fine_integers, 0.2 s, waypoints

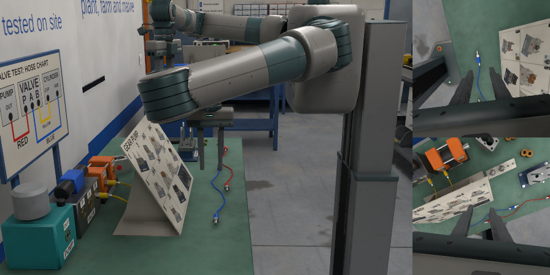R 526 -132 345, 1 0 -100, -53 -85 -1, 40. L 362 138 176, -1 0 -100, 100 0 -1, 40. Base. Camera 307 1303 607, 6 -96 -29, -100 -5 -2
52641,-13152,34534,-30138,8598,-140,4010,36191,13841,17615,-22195,-22186,62,4021,0,0,0

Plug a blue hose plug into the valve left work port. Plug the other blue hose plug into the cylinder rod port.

48749,-15911,32949,-29268,11336,-10,4010,36097,13823,17045,-22224,-22167,47,4021,-1,1,-1
